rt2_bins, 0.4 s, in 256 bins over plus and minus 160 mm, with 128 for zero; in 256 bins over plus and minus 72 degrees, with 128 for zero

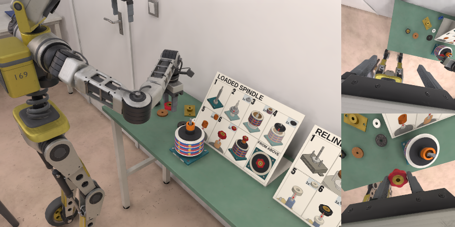R 385 -354 195, 0 0 -100, -8 -100 0, 47. L 404 -12 471, 0 0 -100, 0 -100 0, 110. Base. Camera -264 -1153 893, 51 63 -58, 78 -63 0

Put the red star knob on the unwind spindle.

0 142 65 146 128 127 117 170 128 128 128 128 128 128 0 128 128 128
